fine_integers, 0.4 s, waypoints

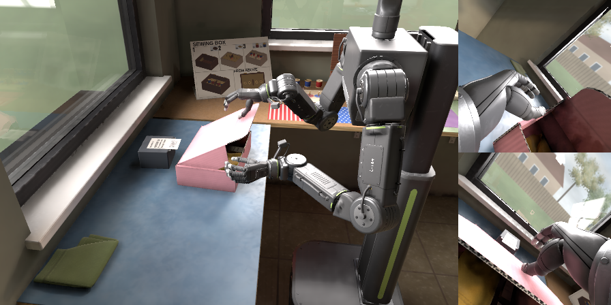R 486 -45 210, 54 1 -84, 84 2 54, 42, tips 13 12 105, 18 67 105, 3 66 105, -11 67 102, -23 69 91. L 460 155 131, 92 -40 1, -40 -92 0, 26, tips 12 -20 105, 18 -58 105, 4 -59 105, -11 -59 102, -23 -61 91. Base. Camera 295 1093 753, 15 -84 -52, -98 -17 -1
48581,-4547,21002,18701,19250,5679,4208,1273,1185,10452,1755,6679,10520,350,6627,10526,-1078,6744,10240,-2325,6855,9135,45990,15506,13125,19912,-4092,20023,2583,1229,-2009,10462,1773,-5823,10520,364,-5881,10487,-1105,-5870,10230,-2264,-6076,9132,0,0,0

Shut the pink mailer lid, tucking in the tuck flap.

48575,-4516,21000,18702,19247,5674,4277,1254,1157,10456,1778,6679,10521,354,6661,10501,-1075,6760,10242,-2325,6858,9132,45596,18588,13628,19257,-5140,19306,2614,1225,-2021,10462,1770,-5829,10518,370,-5827,10451,-1096,-5866,10224,-2269,-6080,9130,-21,-11,2
